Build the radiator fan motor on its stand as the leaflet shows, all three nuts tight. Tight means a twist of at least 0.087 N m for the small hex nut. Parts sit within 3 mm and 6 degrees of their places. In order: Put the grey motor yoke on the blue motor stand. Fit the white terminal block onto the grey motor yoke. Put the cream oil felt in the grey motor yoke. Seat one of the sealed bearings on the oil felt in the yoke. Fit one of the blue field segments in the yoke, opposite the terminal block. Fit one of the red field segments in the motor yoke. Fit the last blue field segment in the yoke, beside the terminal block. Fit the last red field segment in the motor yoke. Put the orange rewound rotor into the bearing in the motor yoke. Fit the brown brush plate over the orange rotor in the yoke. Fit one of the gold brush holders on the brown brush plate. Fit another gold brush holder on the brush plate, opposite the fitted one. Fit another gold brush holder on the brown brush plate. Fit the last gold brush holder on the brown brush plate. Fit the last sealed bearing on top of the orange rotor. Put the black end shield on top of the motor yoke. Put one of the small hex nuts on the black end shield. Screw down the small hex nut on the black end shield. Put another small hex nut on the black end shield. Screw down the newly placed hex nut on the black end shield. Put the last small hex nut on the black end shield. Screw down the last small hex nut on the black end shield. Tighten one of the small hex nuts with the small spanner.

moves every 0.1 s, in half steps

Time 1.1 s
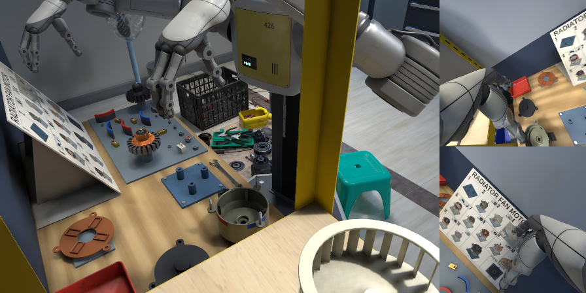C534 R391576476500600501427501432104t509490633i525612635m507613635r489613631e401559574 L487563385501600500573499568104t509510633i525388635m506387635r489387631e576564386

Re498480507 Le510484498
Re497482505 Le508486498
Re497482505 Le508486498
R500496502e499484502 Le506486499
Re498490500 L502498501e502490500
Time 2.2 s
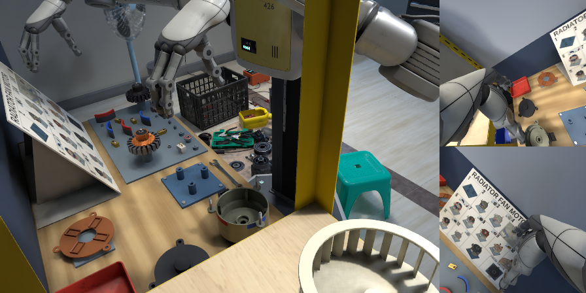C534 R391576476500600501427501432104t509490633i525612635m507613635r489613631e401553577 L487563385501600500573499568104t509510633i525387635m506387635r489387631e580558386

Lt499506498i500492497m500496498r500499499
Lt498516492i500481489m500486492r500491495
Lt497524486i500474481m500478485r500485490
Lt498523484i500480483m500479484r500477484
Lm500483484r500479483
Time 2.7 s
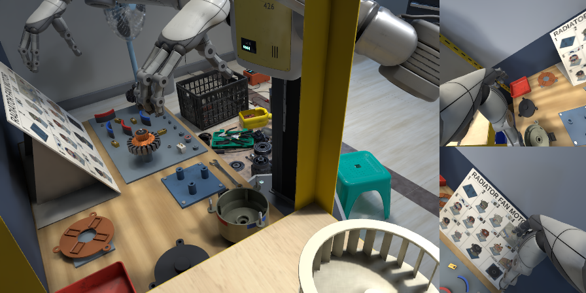C534 R391575476500600501427501432104t509490633i525612635m507613635r489613631e401553577 L487563385501600500573499568104t506533621i525362617m507365619r489367618e580558386

Li500494493m500491492
Lm500495495r500493493
Lt500501499
L504504501500498500500t500498501i500504504m500503503r500504504
L510516500500492500500t501494504i500509508m500507507r500509508
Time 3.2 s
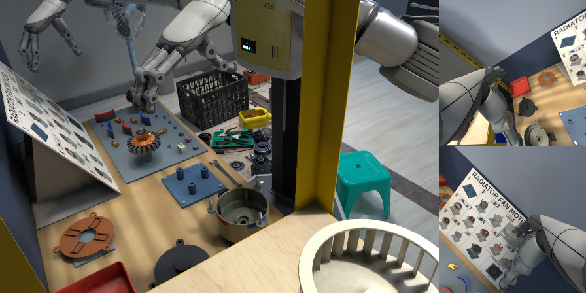C534 R391575476500600501427501432104t509490633i525612635m507613635r489613631e401553577 L487564385500600500572499570104t506538615i525360614m507359614r489359611e580558386

L516530498500488500500t501492508i500511510m500510509r500511510
L520538497500484500500t501491509m500508507r500505505
L522542497500482500500t499495504i500501500m500501500r500504503
L522544497500480500500t500500499i500500501m500500501r500501501
L521546495500480500500t500498501i500503503m500503503r500504503e519514501
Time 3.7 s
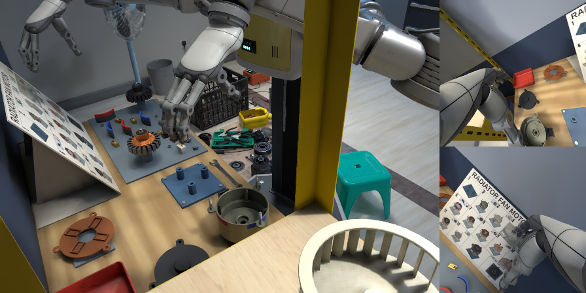C534 R391575476500600501427501432104t509490633i525612635m507613635r489613631e401553577 L492576384500600501559500581104t506530623i525368621m507366621r489368619e586563386

L523550494500480500500t499493504i500503502m500503501e530500503
L524552496500478500500t500501500i500502501m500501501r500501501e525502502
L524550498500478500500t500500501i500501501m500502502r500501500e517512502
L524548496500480500500t499497501i500504502m500502501e511522501
L524546496500482500500t500503498i500500501m500501500e509524502
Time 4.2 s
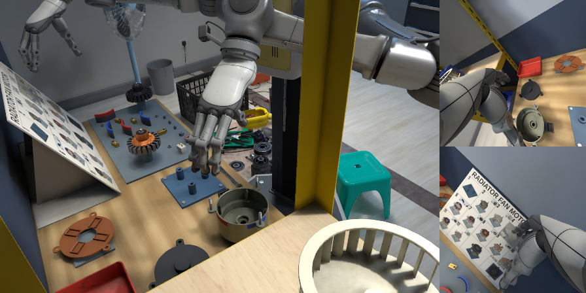C534 R391575476500600501427501432104t509490633i525612635m507613635r489613631e401553577 L498590382500600501542500591104t507525627i525373625m507371624r489371621e593565387

L520542497500482500500t500500499i500499500m500501500e509520502
L518538498500484500500t499495503i500503502m500503502r500499500
L514528497500488498500t500501500i500501500m500499500
L508514498t500501499m500500501
Lm500499500
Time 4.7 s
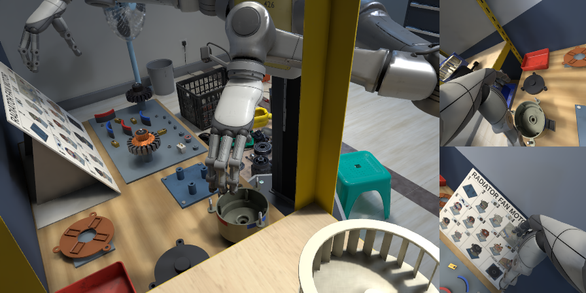C534 R391575476500600501427501432104t509490633i525612635m507613635r489613631e401552577 L501598381500600501532499595104t507527625i525372625m507371625r489370621e595569387

hold
Li500499500
hold
hold
L503496503
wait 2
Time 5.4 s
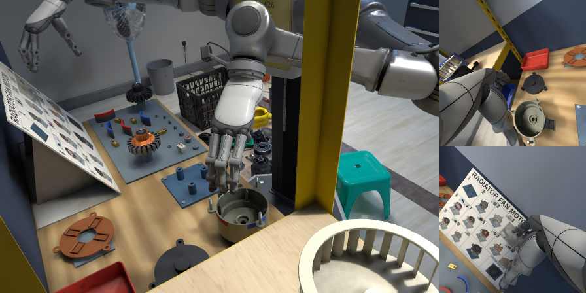C534 R391575476500600501427501432104t509490633i525612635m507613635r489613631e401552577 L501597381500600501532499595104t507525626i525371625m507371625r489370621e595569387

hold
L503518503500494500500
L503538505500490500500
L503548503500488500500
L505548503500488500500
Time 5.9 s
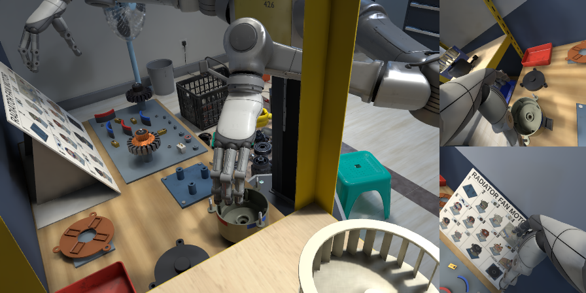C534 R391575476500600501427501432104t509490633i525612635m507613635r489613631e401552577 L502604382500600501526499597104t507525626i525371625m507371625r489370621e594573388

L503548505498488500500
L503544505498488500500
L501526504
hold
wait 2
L502500501
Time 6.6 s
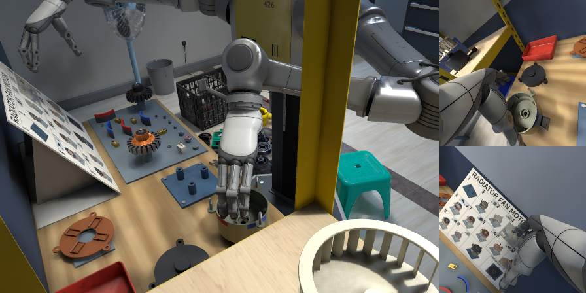C534 R391575476500600501427501432104t509490633i525612635m507613635r489613631e401552577 L502613382500600500519500598104t507525626i525371625m507371625r489370621e593579388

L502506501
L502510501
L500510502
L500510502
L502510501
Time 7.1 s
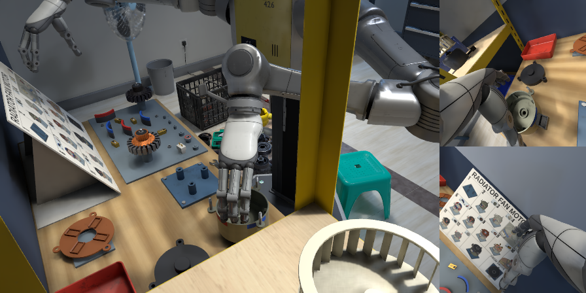C534 R391575476500600501427501432104t509490633i525612635m507613635r489613631e401552577 L502616382500600500519500598104t507525626i525371625m507371625r489370621e594580388

L502510501
L502510501
L502510501
L502510501
L500510502
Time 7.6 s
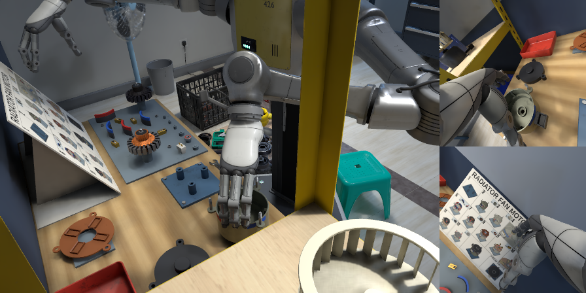C534 R391575476500600501427501432104t509490633i525612635m507613635r489613631e401552577 L502619382500600500519500598104t507525626i525371625m507371625r489370621e594582389

L500510502
L502510501
L502510501
L502510501
L502508501
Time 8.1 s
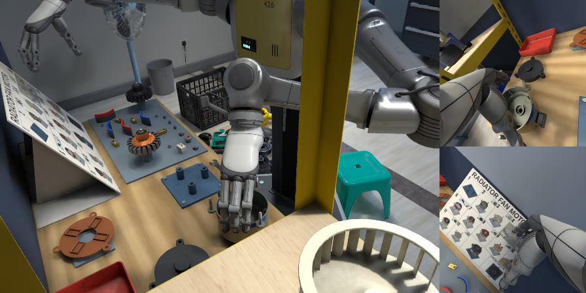C534 R391575476500600501427501432104t509490633i525612635m507613635r489613631e401552577 L502622382500600500519500598104t507525626i525371625m507371625r489370621e594584389

L502508501
L502508501
L500508500
L500506500
L502502501
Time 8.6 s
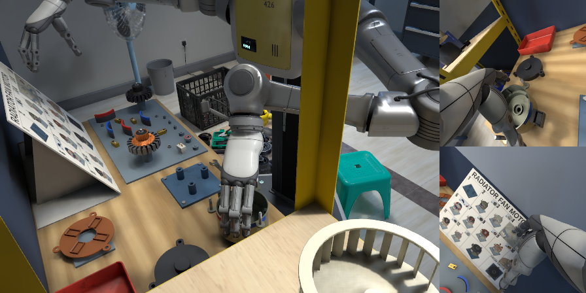C534 R391575476500600501427501432104t509490633i525612635m507613635r489613631e401552577 L502625382500600500519500598104t507525626i525371625m507371625r489370621e595585390

hold
hold
Lt500499500i500502501m500501501r500501501
Lt501496501i500506504m500505503r500505504
Lt501493503i500509506m500508506r500508506
Lt501490505i500511507m500510507r500511507
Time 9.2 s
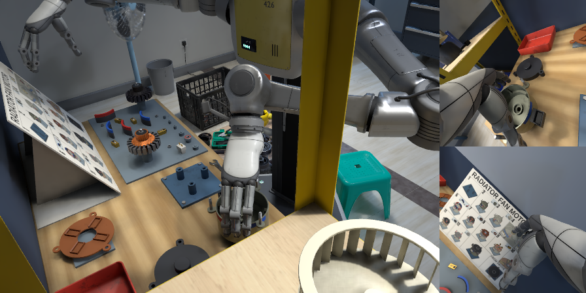C534 R391575476500600501427501432104t509490633i525612635m507613635r489613631e401552577 L502625382500600500519500598104t507522627i525376628m506376628r489375624e595585390

Lt501490506i500511507m500511507r500511506
Lt501494503i500511505m500511505r500511505
Lt500500499i500511503m500511502r500511503
Lt500501499i500511501m500511501r500511501
Lt500499500i500496499m500499500r500505500
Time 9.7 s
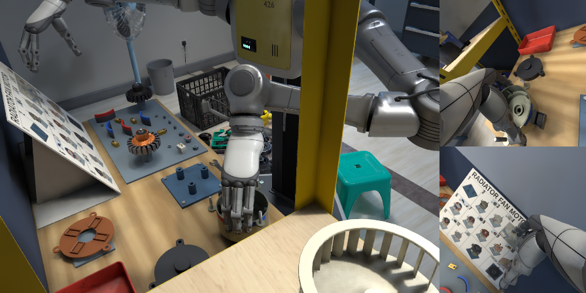C534 R391575476500600501427501432104t509490633i525612635m507613635r489613631e401552577 L502625382500600500519500598104t508514631i525394636m506391635r489393632e595585390

Lr500504500
Lt501495503
Lt501493502
Lt501493502r500499500
Lt500490503i500506502m500504501r500498500
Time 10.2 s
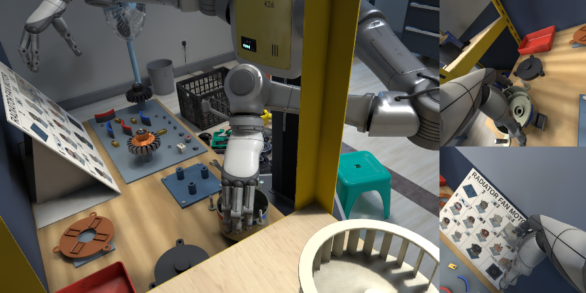C534 R391575476500600501427501432104t509490633i525612635m507613635r489613631e401552577 L502625382500600500519500598104t509512632i525386634m506387635r489394631e595585390

Lt500477505i499513504m500508501
Lt500467504i499519504m500511501r500503501
Lt500468503i499515503r500506501
Lt500467503i499516503m500510500
Lt500468503
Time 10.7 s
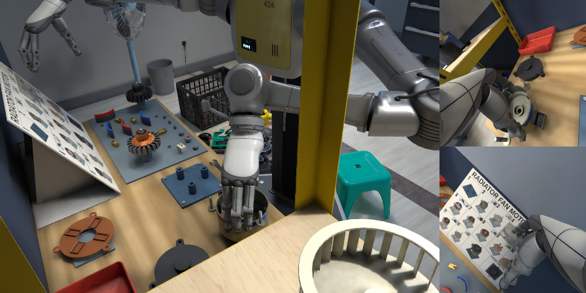C534 R391575476500600501427501432104t509490633i525612635m507613635r489613631e401552577 L502625382500600500519500598100t509507634i525391636m506391636r489393632e595585390

L502500501502500500500t500468503
Lt500468503
Lt500467503
Lt500467503
Lt500467503
Lt500467503
Lt500467503
L500498502t500467503
L502494501t500467503
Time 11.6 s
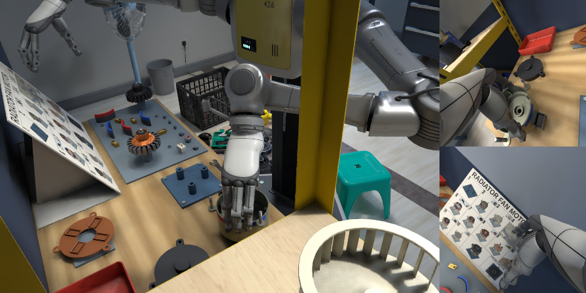C534 R391575476500600501427501432104t509490633i525612635m507613635r489613631e401552577 L502625382500600500519500598100t509507634i525392636m506391636r489393632e595585390

L502488501t500468503
L502484501t499467503
L502480501t500467503i498513503e497484497
L503478503t499467503
L500478502t499467503
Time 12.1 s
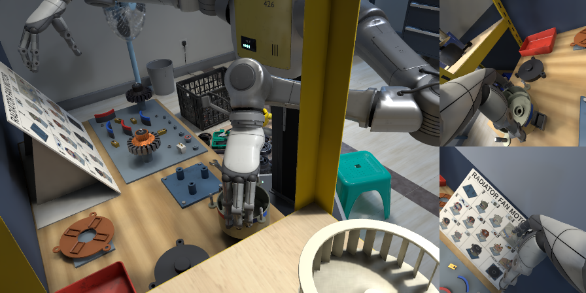C534 R391575476500600501427501432104t509490633i525612635m507613635r489613631e401552577 L503622382500600501519499598099t509507634i525393636m506392636r488394632e595582389

L500482500t499467503
L500488500t499467503
L500492502t499467503
Lt499468503
Lt499468503
Lt499468503
Lt499468503
Lt499468503
Lt499468503
Lt499468503
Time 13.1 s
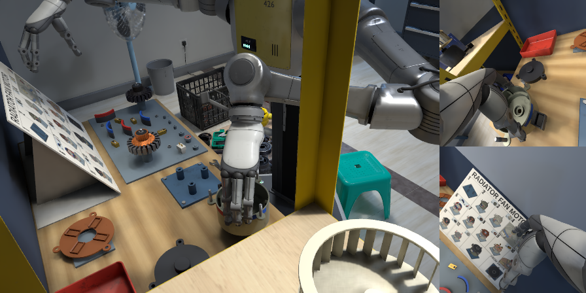C534 R391575476500600501427501432104t509490633i525612635m507613635r489613631e401552577 L503620382500600501519499598099t509507634i525392636m506391636r488394632e595581389

R509502504500498500500 L498484507500504500500t499468503
R516508504500496500500 L493470514500510500500t499468503
R520510505500494500500 L488460517500514500500t498468503
R524510506500494500500 L486460520500516500500t498468503r501505500
R526510506500492500500 L486466520500518500500t498468503
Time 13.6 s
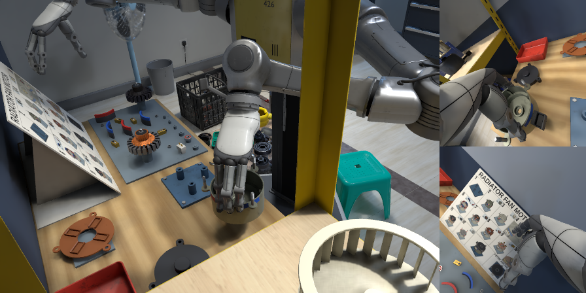C534 R395578477500600501429501429104t509490633i525612635m507613635r489613631e401553578 L500613385500600501528499596099t509507634i525393636m506391636r489394632e593578388

R526512504500492500500 L488474517500520500500t498468503
R528514505500492500500 L486484520500522500500t498468503r501506501
R528516505500492500500 L485492522500524500500t498468503
R531516507500492500500 L485494524500526500500t498468503
R531516507500490498500 L485496524500528502500t498468503r500505501
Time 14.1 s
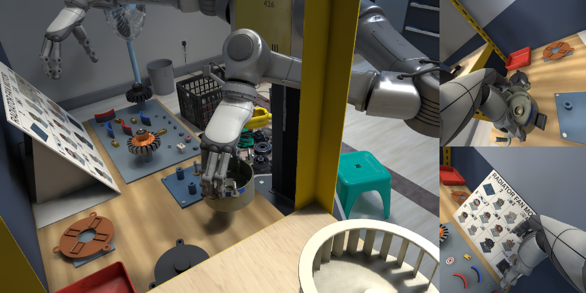C534 R403582478500600501435501424104t509490633i525612635m507613635r489613631e401555580 L496610390501600500549499587099t509507634i525393636m506391636r489394632e593577388

R533516506498490499500 L484496525500530502500t498468503m501509501
R534518506500490500500 L484496525498530500500t498468503
R534516506500490500500 L484496525498530500500t498468502
R534516506500490500500 L484496527500530502500t498468502r501504500
R534516506500490500500 L486496526500530502500t498468502
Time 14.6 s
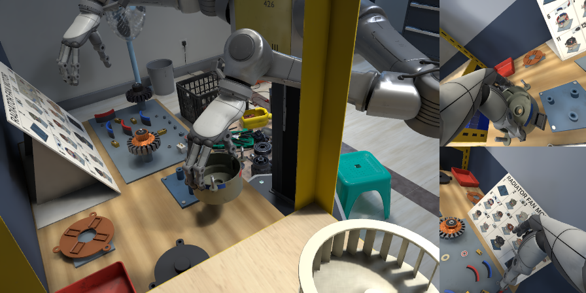C534 R412587479499600501443500418104t509490633i525612635m507613635r489613631e401557582 L491610397500600500572500570099t509507634i525392636m507391636r489394632e593577388

R534516506500490498500 L486494526500530500500t498469502
R534518506500490498500 L484494529500532500500t498469502r500505501e495494497
R532520504500490500500 L483496529500532502500t498469502m500510500r500506501e493496498
R532518504500490500500 L484496529500530502500t498469502e494500500
R534516504500490500500 L484492529500530502500t498469502r500505501e492500500
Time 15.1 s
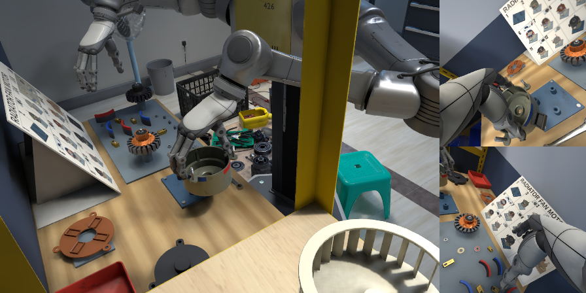C534 R420593480499600501451500413104t509490633i525612635m507613635r489613631e401561582 L486610404500600500589501546098t509507634i525393636m507391636r489394632e593577388

R534518506500490500500 L487494530500530500500t498469502e489498499
R533518506500490498500 L487496530500530500500t497469502
R531514507500490498500 L486494528500530500500t497469502
R531516507500490500500 L488496526500528500500t497469502r501504500
R533518508500492500500 L490496525500526502500t497469502
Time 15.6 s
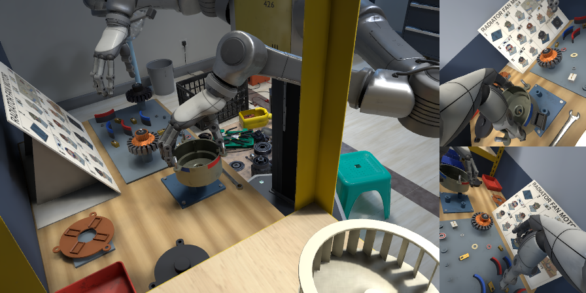C534 R429598481499600501460500409104t509490633i525612635m507613635r489613631e401563582 L482610411500600500598500518098t509507634i525393636m507391636r489394632e590576387

R533516506500492500500 L490496525500526502500t497469502
R531514507500492500500 L491496523500526500500t497469502i498512502r500505501
R528514505500492500500 L491496521500524500500t497469502
R526512506500492500500 L491494521500522500500t497469502
R524512504500492500500 L491494523500522502500t497469502
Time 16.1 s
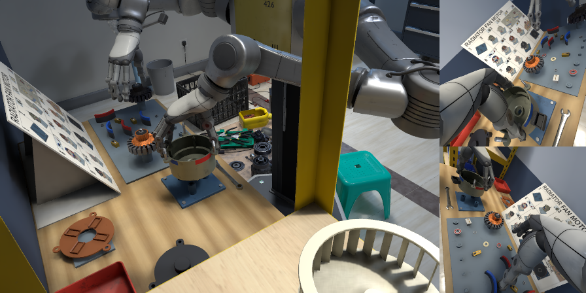C534 R437602482499600501466500406104t509490633i525612635m507613635r489613631e400565581 L479610417499600500600501495099t509507634i525392636m506392636r489394632e587576387

R524510504500494498500 L493496520500520502500t497468502r500504500
R522510505500494498500 L494496518500518500500t497468502
R514506505500496500500 L495494514500512500500t497468502
Lt497468502r501505501
Lt497468502
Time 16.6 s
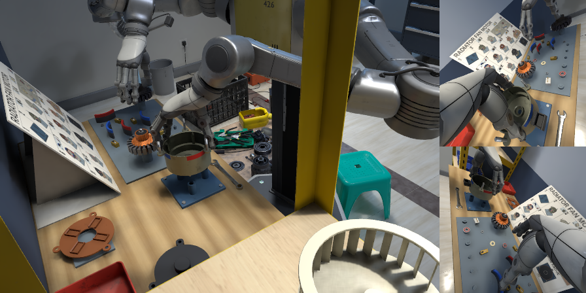C534 R441605483500600501470500404104t509490633i525612635m507613635r489613631e400567580 L477610420499600500598501481099t509507634i525392636m506392636r489394632e584576387

Lt497468502
Lt497468502r500504500
Lt497468502m501509500
Lt497468502
Lt497468502r500505501
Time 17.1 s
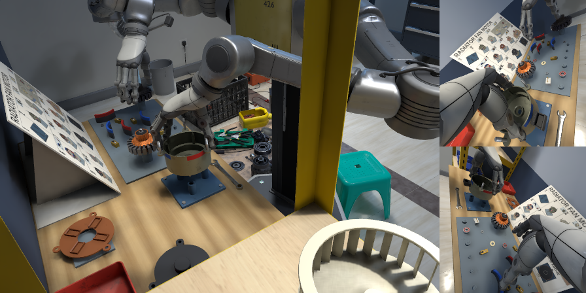C534 R441605483500600501470501404104t509490633i525612635m507613635r489613631e400567580 L477610420499600500598501481099t509507634i525392636m507392636r489394632e584576387

R502498501 Lt497469502
R503496503 Lt497469502
Lt497468502
Lt497468502r501504500
Lt497468502
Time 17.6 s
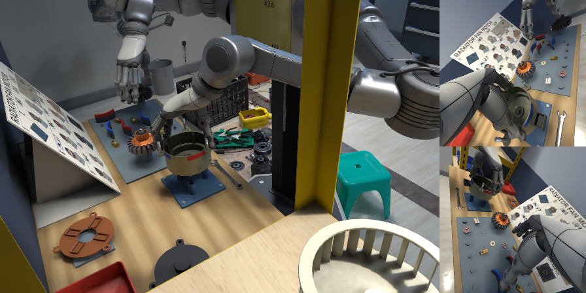C534 R441604483500600501470501404104t509490633i525612635m507613635r489613631e400567580 L477610420499600500598501481099t509507634i525393636m507392636r489394632e584576387

Lt496468502
L502496501t496468502r500505501
L502500501t496468502
L502504501t496468502
L502506501t496468502r500504500
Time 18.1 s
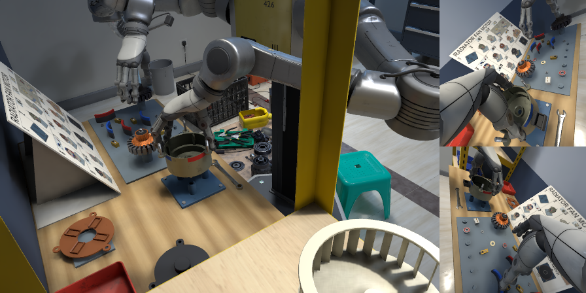C534 R441604483500600501470501404104t509490633i525612635m507613635r489613631e400567580 L477612420499600500598501481099t509507634i525393636m507392636r489394632e584577387

L502506501t496468502
L500504502499500502500t496468502
L500504502t496468502r501505501
L502504501t496468502
L502504501t496468502
